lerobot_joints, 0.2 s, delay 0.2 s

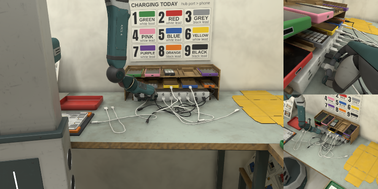R joints 66 67 120 -57 46, 292 -437 832, 53 -14 -83, -19 -98 4, 4, tips 18 33 106, 19 60 108, 7 45 62. Torso joints 766. Base. Camera -742 -263 1178, 95 -14 -29, -15 -99 -3
{"j1.pos": 66.0, "j2.pos": 66.7, "j3.pos": 119.9, "j4.pos": -56.6, "j5.pos": 45.8, "grip.pos": 5, "thumb_x.pos": 18.3, "thumb_y.pos": 33.1, "thumb_z.pos": 106.1, "index_x.pos": 18.6, "index_y.pos": 59.8, "index_z.pos": 107.8, "middle_x.pos": 6.6, "middle_y.pos": 45.0, "middle_z.pos": 62.3, "t1.pos": 766.1, "forward.pos": 0.0, "left.pos": 0.0, "turn_left.pos": 0.0}

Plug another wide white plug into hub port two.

{"j1.pos": 65.0, "j2.pos": 66.8, "j3.pos": 118.6, "j4.pos": -55.6, "j5.pos": 45.6, "grip.pos": 0, "thumb_x.pos": 19.3, "thumb_y.pos": 42.9, "thumb_z.pos": 101.3, "index_x.pos": 20.3, "index_y.pos": 48.6, "index_z.pos": 101.6, "middle_x.pos": 6.5, "middle_y.pos": 45.0, "middle_z.pos": 63.0, "t1.pos": 766.1, "forward.pos": -0.1, "left.pos": 0.0, "turn_left.pos": 0.0}
